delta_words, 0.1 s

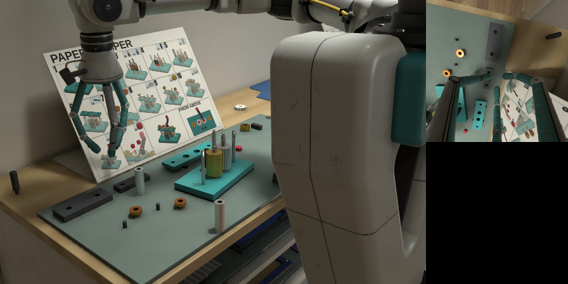R -217 386 853, -1 100 1, -49 -2 87, 30, tips 0 -21 199, 18 11 199, -18 11 199. Base. Camera 485, 0 40 92, 100 1 0

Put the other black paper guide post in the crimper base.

R right 0 tipaway 0 close 1t500501500i500501500m500501500 B497553500
